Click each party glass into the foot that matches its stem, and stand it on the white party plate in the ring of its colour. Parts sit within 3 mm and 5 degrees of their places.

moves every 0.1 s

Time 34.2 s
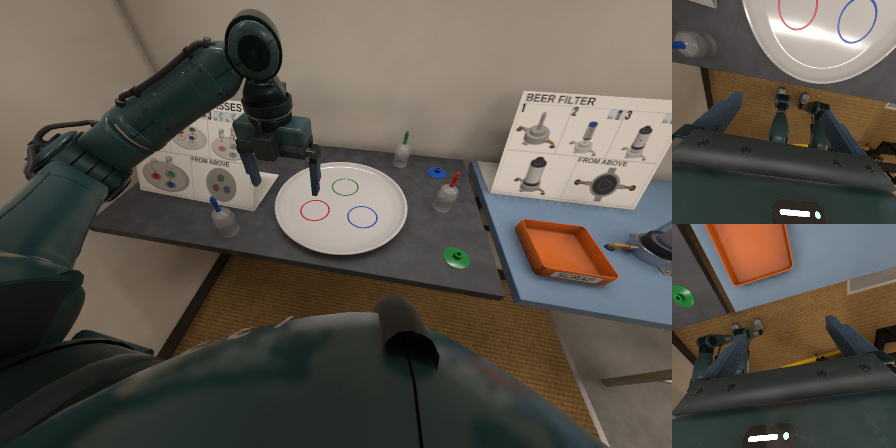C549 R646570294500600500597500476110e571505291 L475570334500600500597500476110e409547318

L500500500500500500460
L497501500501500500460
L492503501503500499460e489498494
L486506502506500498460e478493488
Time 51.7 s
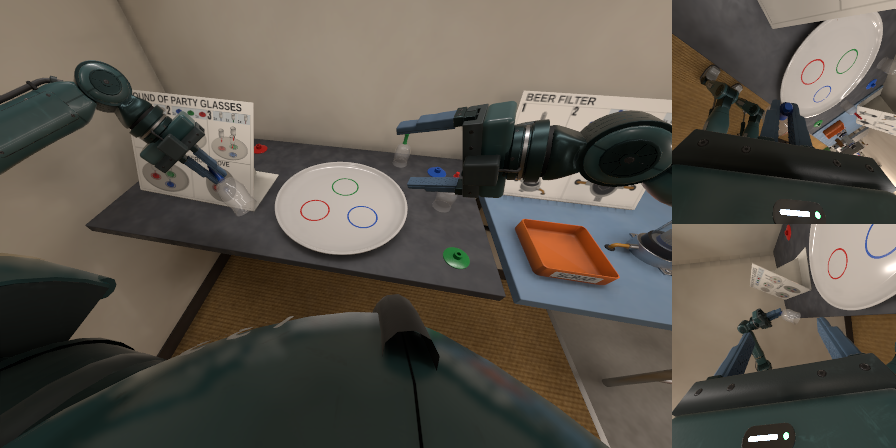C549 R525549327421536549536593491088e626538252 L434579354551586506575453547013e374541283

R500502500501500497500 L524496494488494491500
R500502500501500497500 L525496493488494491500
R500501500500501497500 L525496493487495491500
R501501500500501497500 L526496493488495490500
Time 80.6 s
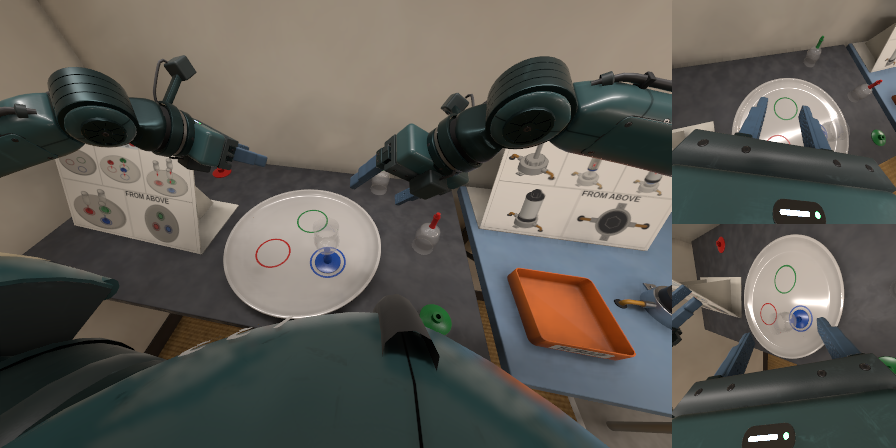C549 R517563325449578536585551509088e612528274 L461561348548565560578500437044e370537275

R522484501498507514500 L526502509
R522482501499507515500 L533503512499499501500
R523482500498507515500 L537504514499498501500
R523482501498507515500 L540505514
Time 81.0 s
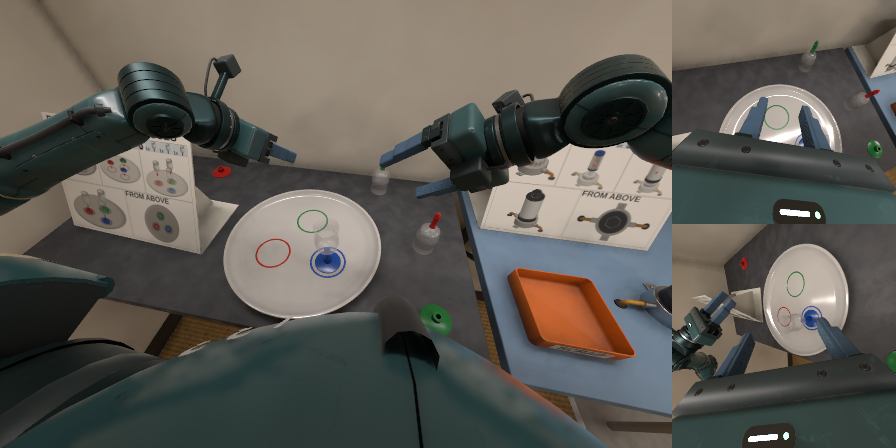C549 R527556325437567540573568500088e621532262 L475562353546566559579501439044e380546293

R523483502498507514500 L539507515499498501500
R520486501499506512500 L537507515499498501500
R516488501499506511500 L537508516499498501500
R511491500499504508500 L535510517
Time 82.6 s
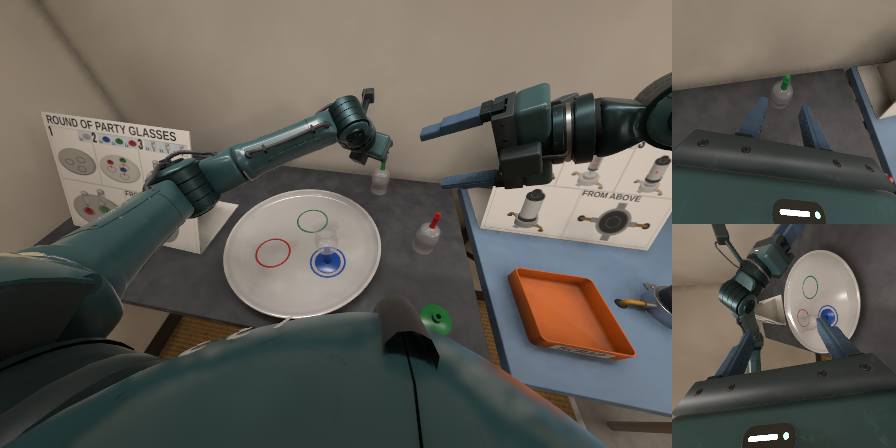C549 R536549325429554545557582491088e627536249 L526583382539571559583501444044e436560323

L516519517
L511515514
L507511510
L504507505
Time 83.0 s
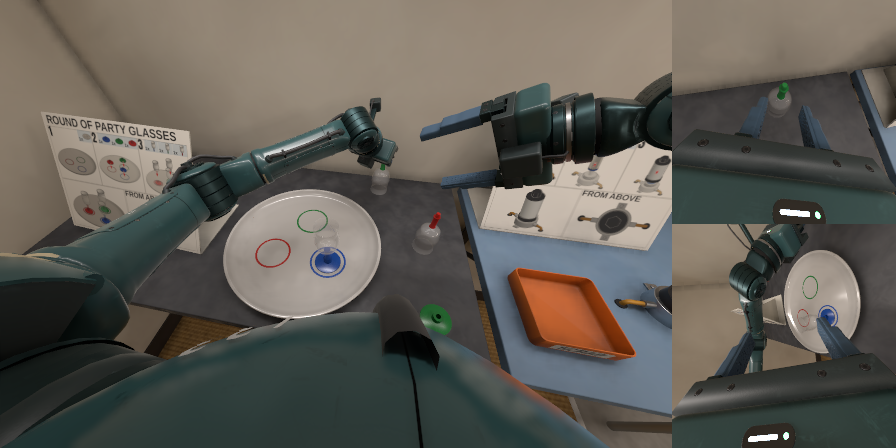C549 R536549325429554545557582491088e627536249 L531590388539571559583501444044e443561323

hold
hold
hold
L500501502
L502503504
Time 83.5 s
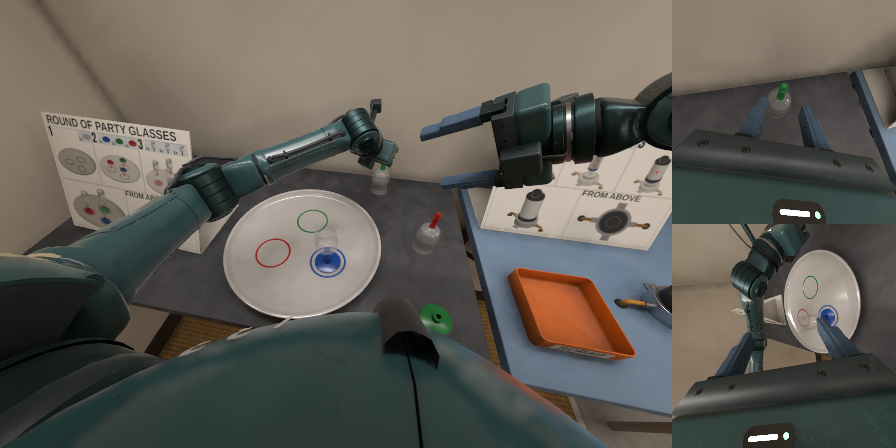C549 R536549325429554545556582491088e628536249 L532591389539570559583501444044e444562322

L504506505499500500500
L505508507
L505510509e509499500
L506512510e510498500
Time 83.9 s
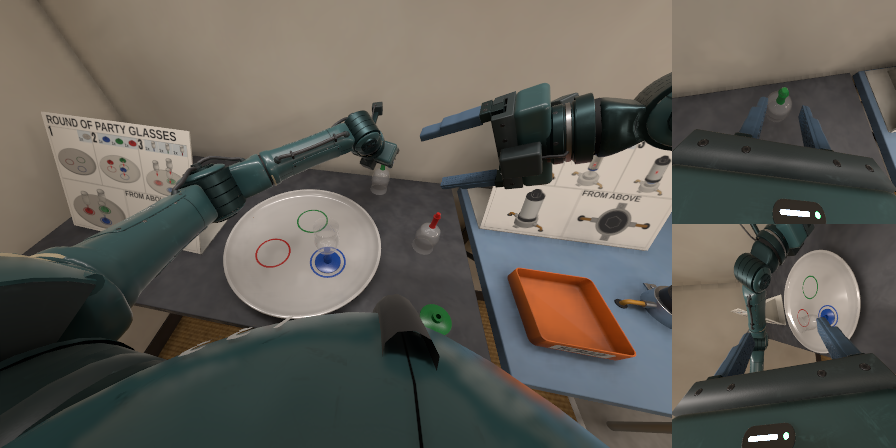C549 R536549325429554545557582491088e628536249 L534594392539571558583500444044e447562322

L506512512
L505512512
L504511510500500499500
L504509507
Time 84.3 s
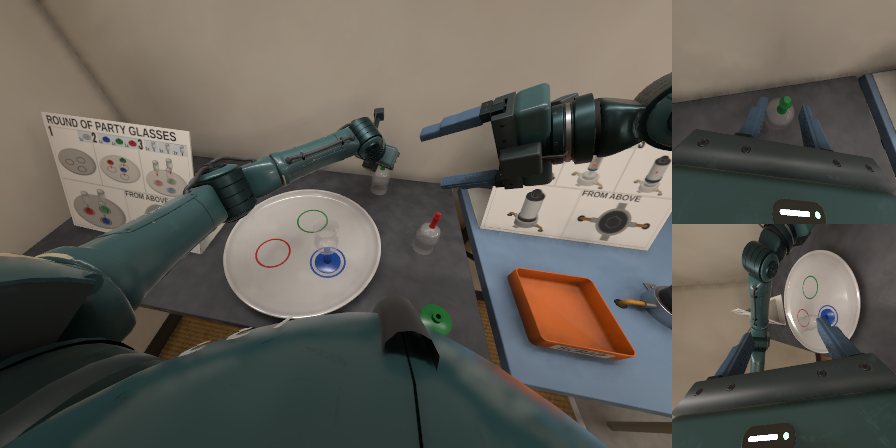C549 R536549325429554545557582491088e627536249 L536599396539571558583500444044e452562322

L503506505
L502504504
L501502502
hold
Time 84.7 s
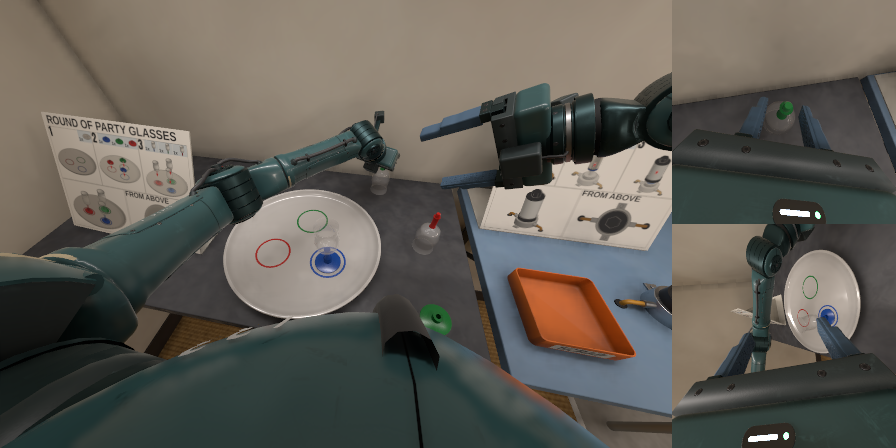C549 R536549325429554545556582491088e628536249 L537601398540571558583500444044e454562321

L500500500
hold
L500500500500500500460
L500500500500500500460
L500500500500500500460
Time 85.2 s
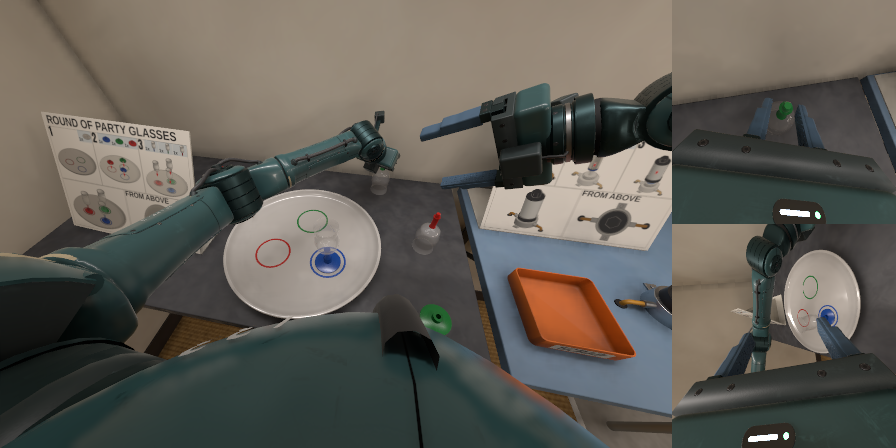C549 R536549325429554545556582491088e628536249 L537601398540571558583500444033e455562321

L500500500500500500467
hold
hold
hold
hold
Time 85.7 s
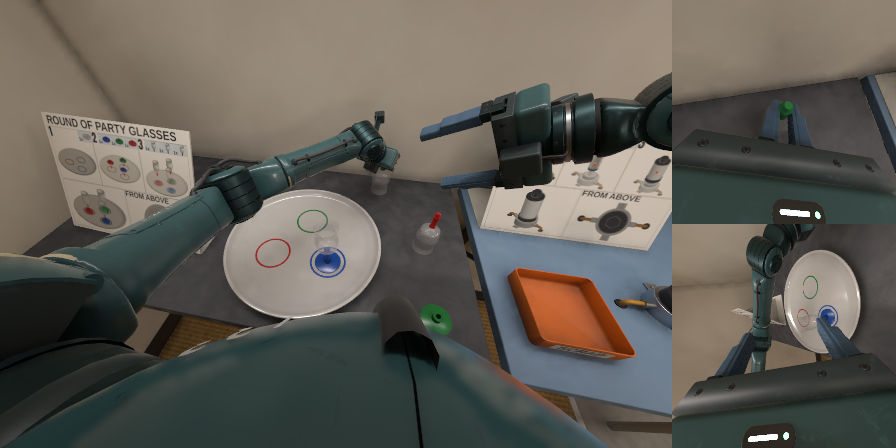C549 R536549325429554545556582491088e628536249 L537601398540571558583500444012e455562321

L499494499
L499486498
L499477497
L499473495499500500500
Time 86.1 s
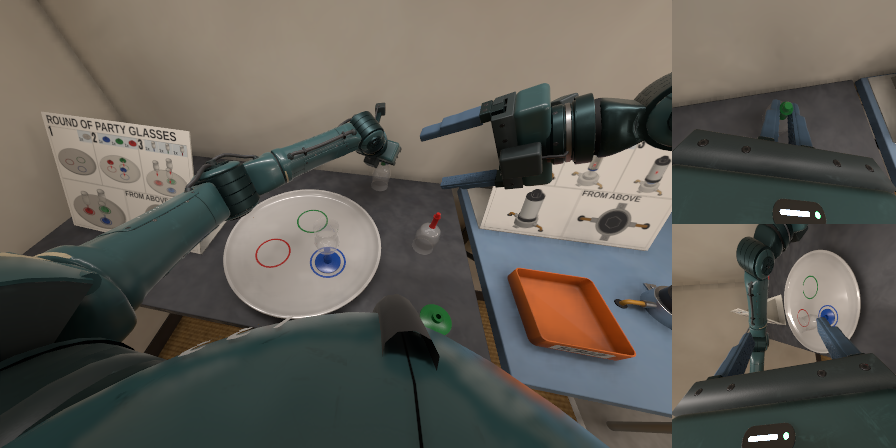C549 R536549325429554545556582491088e628536249 L537596397540571558583500444012e453561322

L498475493497499499500
L496481492494497498500
L495487491491495496500
L495491490488494494500
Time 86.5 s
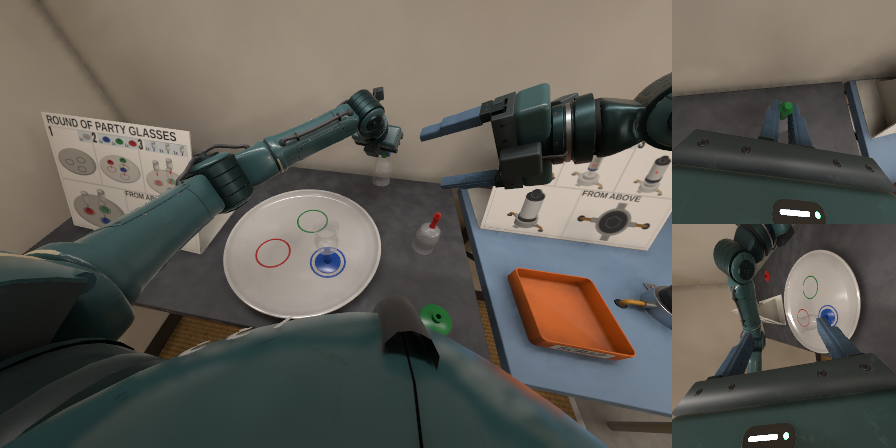C549 R536549325429554545556582491088e628536249 L535587393540575553585491449012e451557323

L494494490487494494500
L494495490487494494500
L494495489487494494500
L493495489486494494500
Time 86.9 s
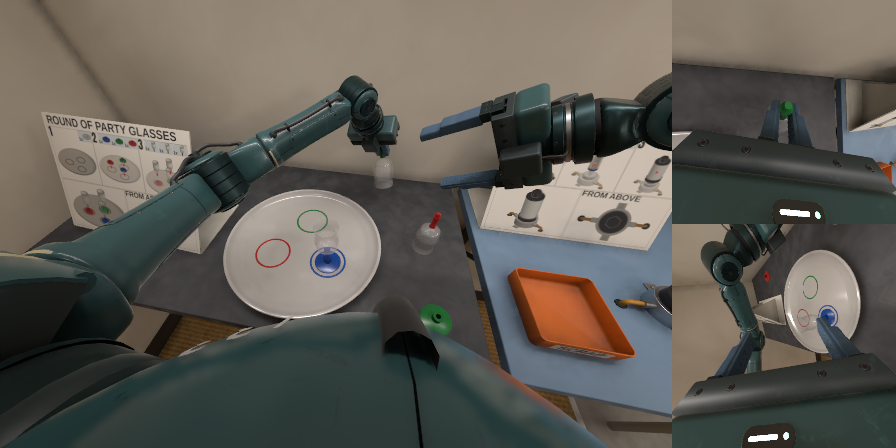C549 R536549325429554545556582491088e628536249 L532585389543580542588474460012e449557324

L493495489486493494500
L493496488486493494500
L493497487487494494500e492499501
L492497488487494494500
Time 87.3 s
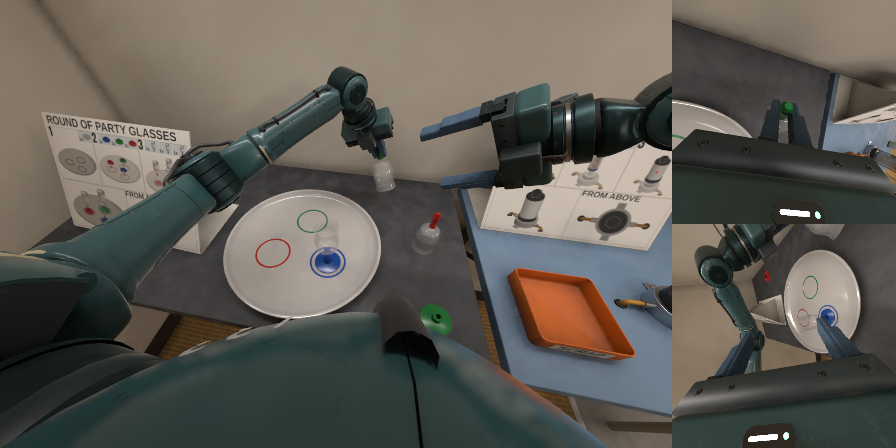C549 R536549325429554545556582491088e627536249 L529583384546584530588460475012e447557324

L491497488487494494500
L492497486486494494500
L492497486486493494500
L492497486486493494500
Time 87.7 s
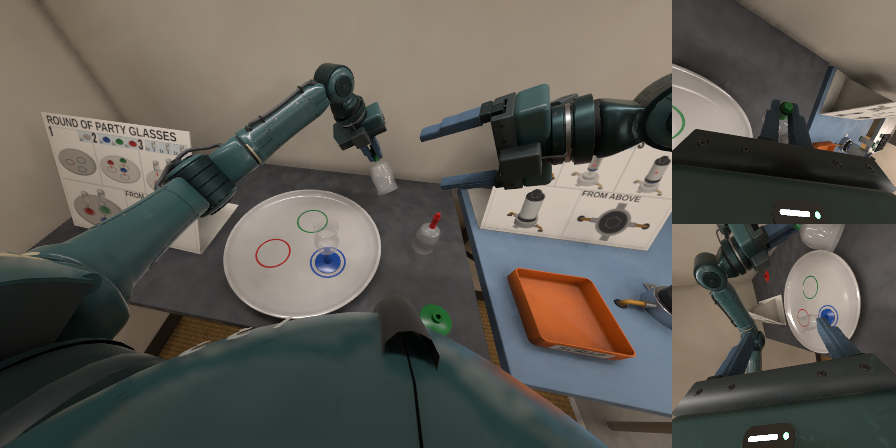C549 R536549325429554545556582491088e628536249 L526582378551584518586449493012e443559323

L492497486486494494500
L492497487487494494500
L493497486487494495500
L493497485487494494500
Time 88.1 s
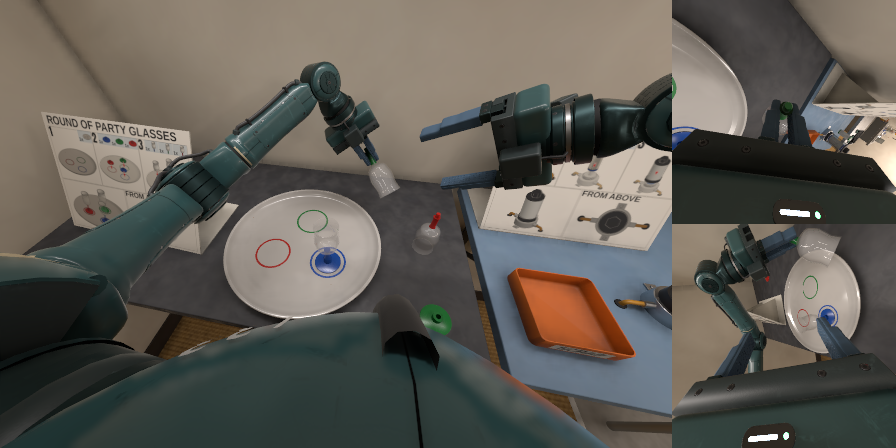C549 R536549325429554545556582491088e628536249 L523580372557582506581443511012e439562322

L493497485486494494500
L492497486486494494500
L493496486486494494500
L493497486487493494500
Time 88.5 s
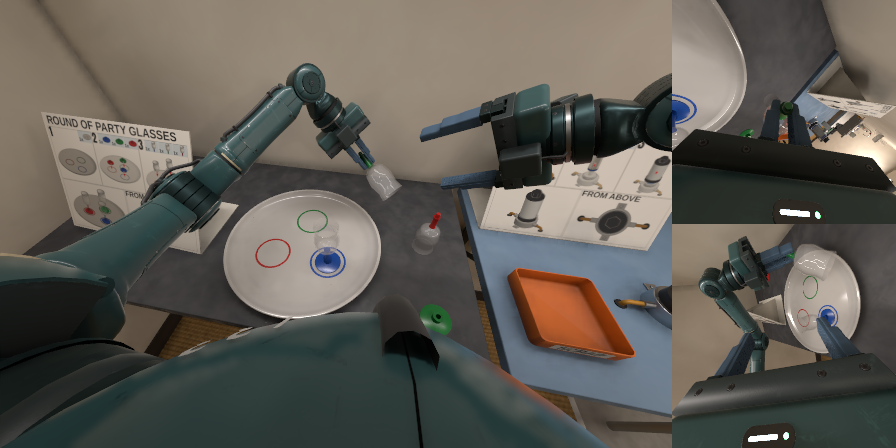C549 R536549325429554545556582491088e628536249 L519579366564577496574440530012e435565321

L493498486487493494500
L493497486486494494500
L494497486486494494500
L495497486487494494500
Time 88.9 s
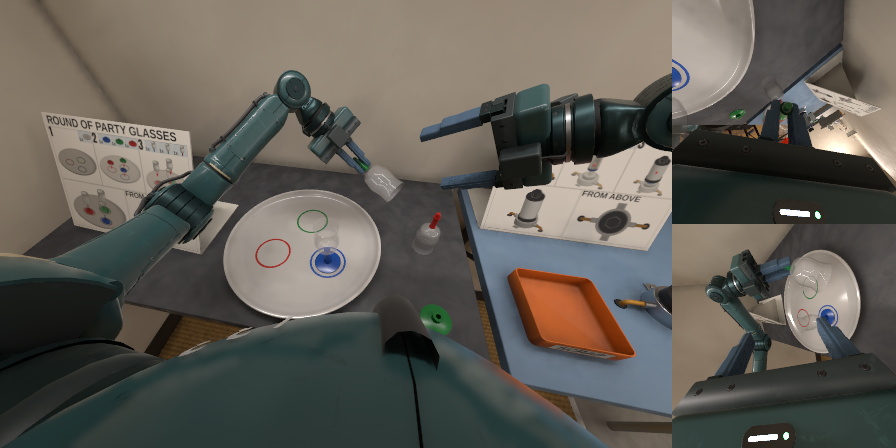C549 R536549325429554545556582491088e628536249 L517577360571570488565442549012e431570318

L495497486487494494500
L494496486486494494500
L495495486486494494500
L495495486487494494500
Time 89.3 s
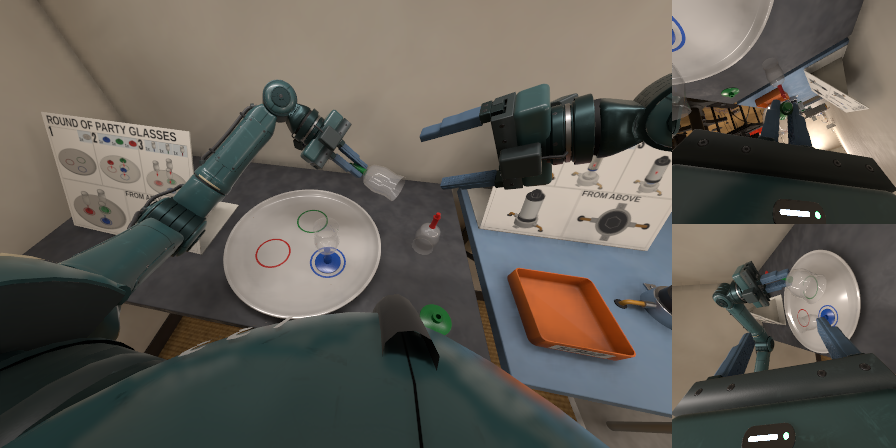C549 R536549325429554545556582491088e628536249 L515576354578560482555448565012e427574314

L495496486487493494500
L496496486486493494500
L497495487486494494500
L498494487487494494500e489509490
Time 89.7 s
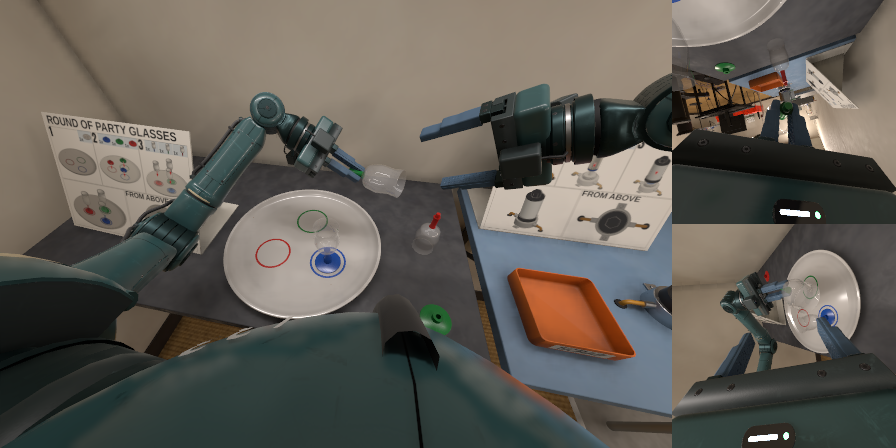C549 R536549325429554545556582491088e628536249 L513573349584550479544458579012e423579310

L498493487487494493500
L498494486487494494500
L499495487486494494500
L501495486486493494500
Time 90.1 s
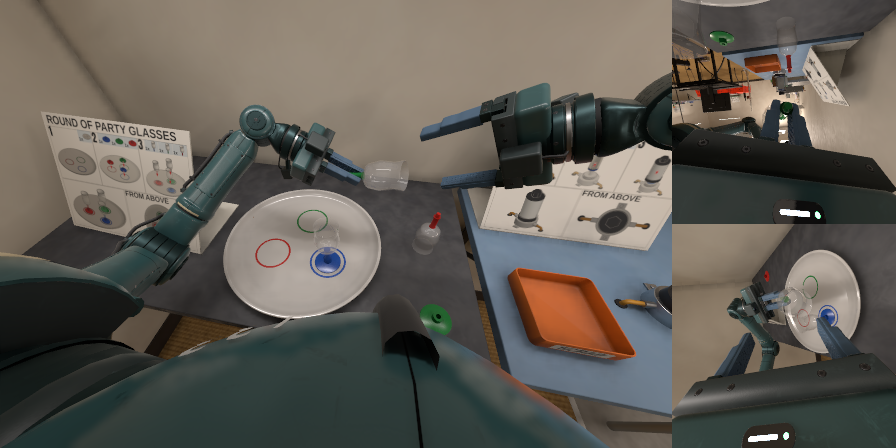C549 R536549325429554545556582491088e628536249 L512571343590538479533472590012e418583305

L503494486487494493500
L504493486487494494500
L506494486487494494500
L507494486487494494500
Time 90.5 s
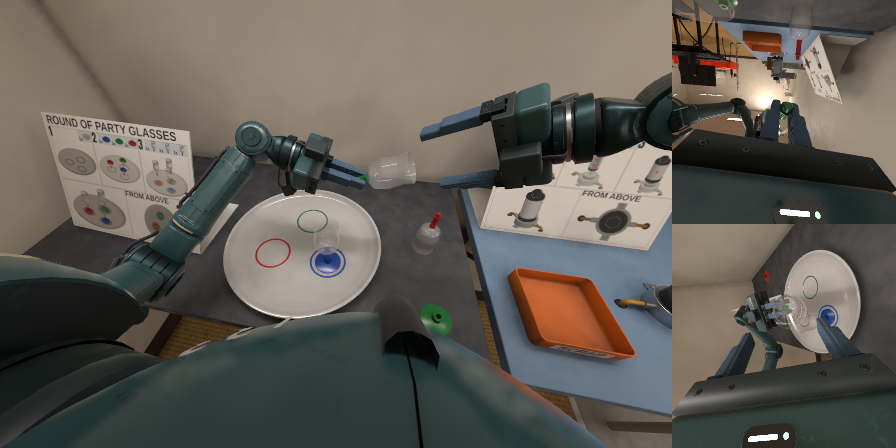C549 R536549325429554545556582491088e628536249 L514568337595526481522487597012e416588300

L506495488488494494500
L505496490490495495500
L503497492493497497500
L502497494495498498500
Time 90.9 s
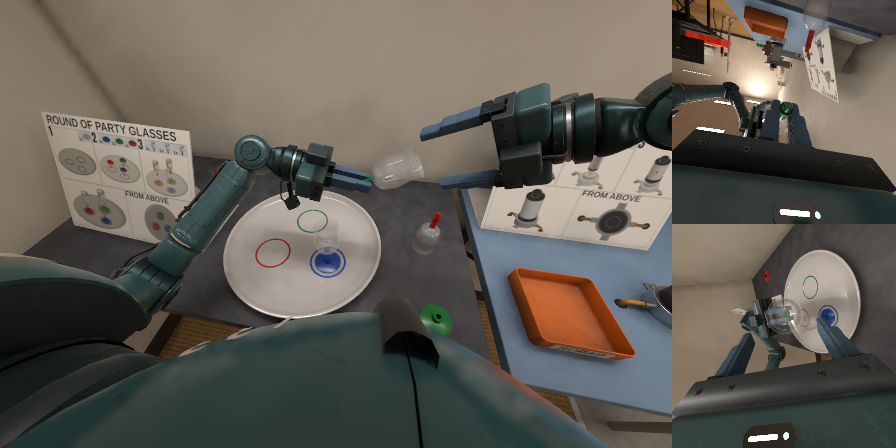C549 R536549325429554545556582491088e628536249 L516566333597518484516499599012e415592295

hold
L501500499
hold
hold
hold
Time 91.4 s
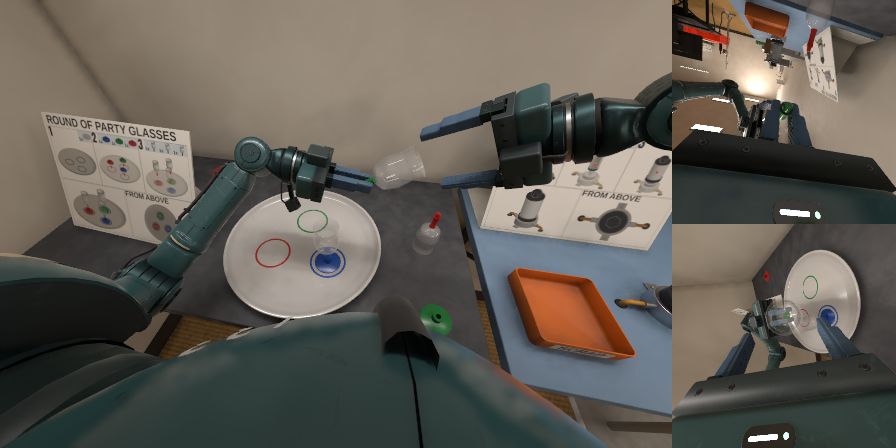C549 R536549325429554545556582491088e628536249 L516566333597517485515500599012e415592295

R498501502500500500492
R495503504
R492506506
R490508507
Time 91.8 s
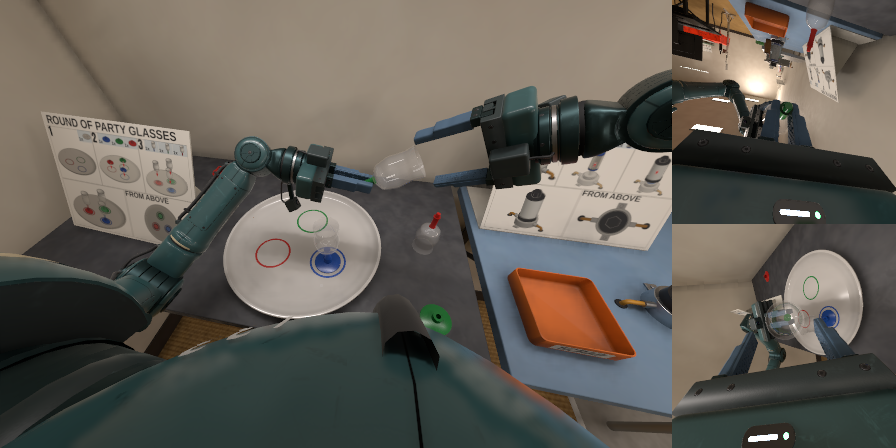C549 R534550326429554545556582491080e627537251 L516566333597517485515500599012e415592295

R488510509e496498512
R486512510e493498514
R485512511e493502515
R486512511
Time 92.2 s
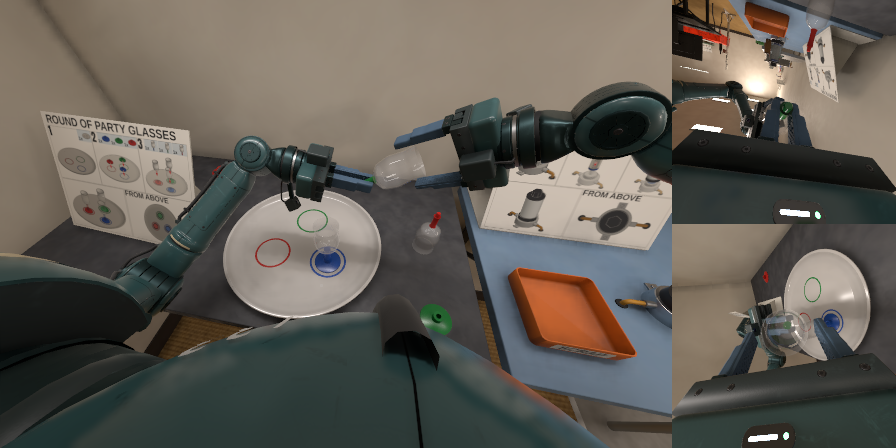C549 R528555331429554545557582491080e624536257 L516566333597517485515500599012e415592295

R488510509
R489509507
R492507505
R495505503
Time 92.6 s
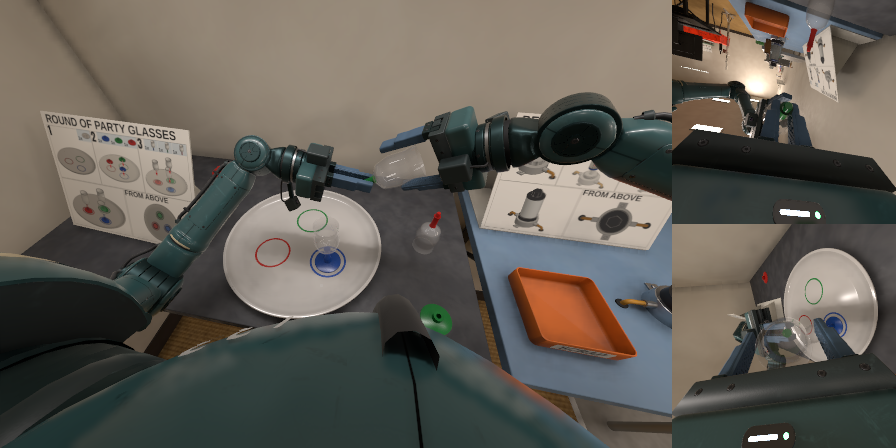C549 R524558334429554545557582491080e621538262 L516566333597517485515500599012e415592295

R498502502
hold
hold
R500500500500500500460
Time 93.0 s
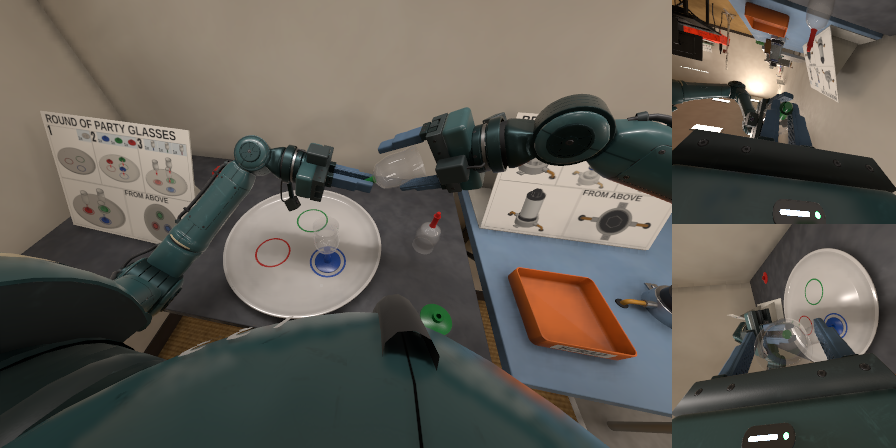C549 R524558334429554545556582491080e621538262 L516566333597517485515500599012e415592295

R500500500500500500460
R500500500500500500460
R500500500500500500460
R500500499500500500460
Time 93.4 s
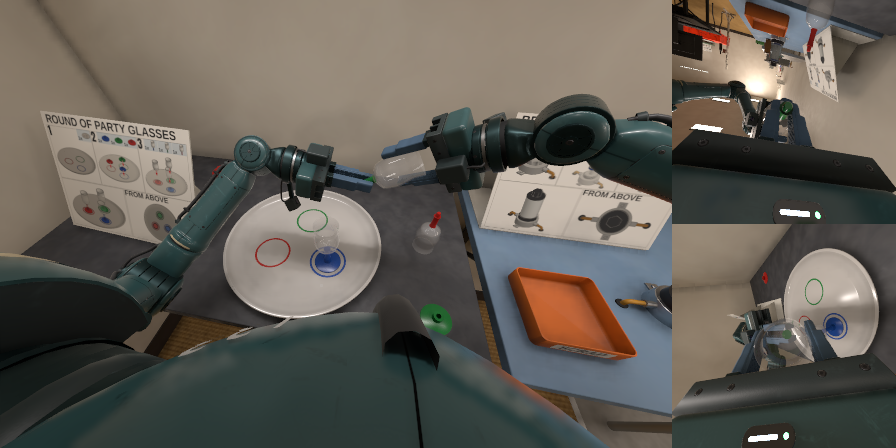C549 R524558334429554545556582491055e621538262 L516566333597517485515500599012e415592295

R500500499500500500490
R500500500500500500490
R500500500500500500490
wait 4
L500500501500499500532
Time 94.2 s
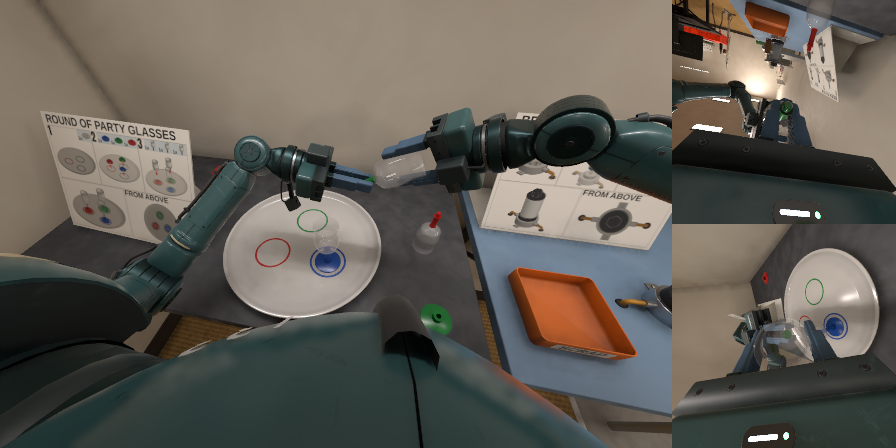C549 R524558334429554546556582491055e621538262 L516566333597517485515500599012e415592295

hold
L500500500
hold
hold
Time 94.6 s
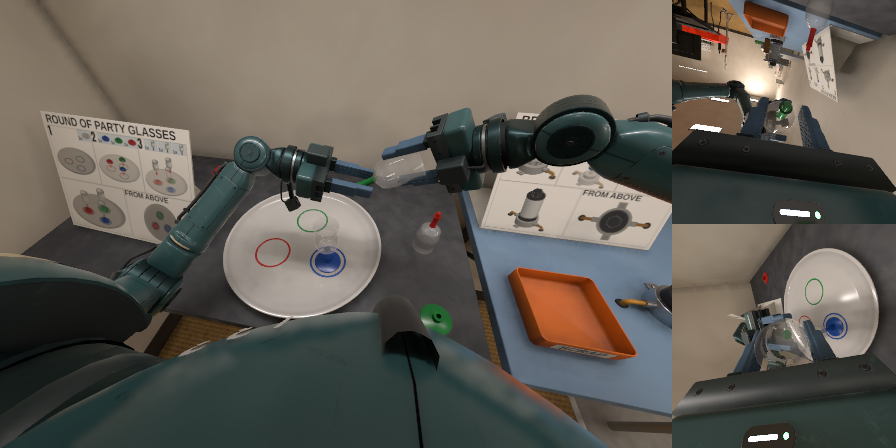C549 R524558334429554545556582491053e621538262 L516566333597517486515500599044e415592295

hold
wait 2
L496499500
L491498502
L483497503
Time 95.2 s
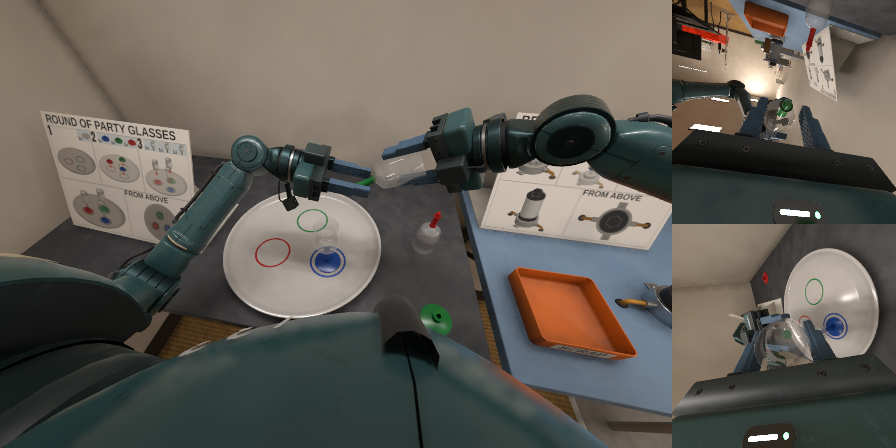C549 R524558334429554545556582491053e621538262 L515565333597517486515500599044e414592294

L476496504
L473495503501501500500
L473496503505503501500
R501500499501499499500 L476497502509505502500
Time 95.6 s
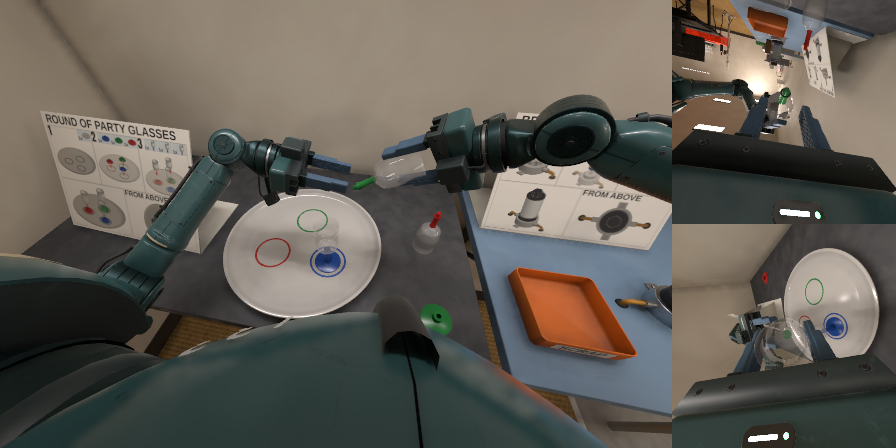C549 R524558334429554545556582491053e621538262 L504564335597518485516497599044e408590292

R501501497501498498500 L479498501512506503500
R503501493502496497500 L481499500514507503500
R504500490503494495500 L481499500514507503500
R506501488503491493500 L481499500514507503500
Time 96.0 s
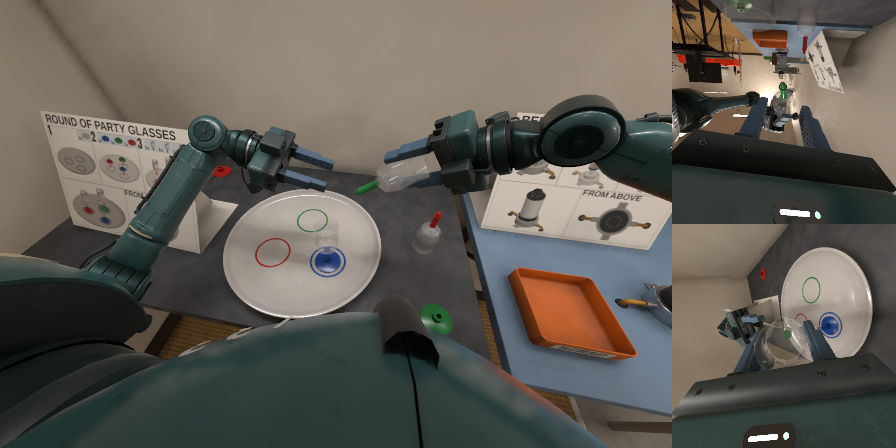C549 R525559332429556543560580497053e622538261 L495563335595525480526480595044e404586293

R507502486504489492500 L481500501515507503500
R509503484505489492500 L482500501515507503500
R509504483505488491500 L483499500515507503500
R509505483504488491500 L483499499514507503500
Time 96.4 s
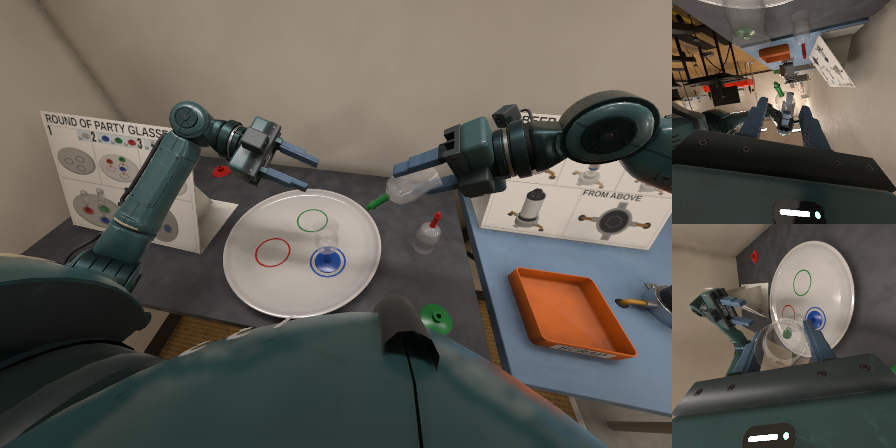C549 R528560325430562536569571512053e624538258 L488563335591534477536461585044e401583294

R508506484504488491500 L483500499514507504500
R509506484505488491500 L483500500515507504500
R509506484505488490500 L484500500515507503500
R508507484505489491500 L484500501514506503500
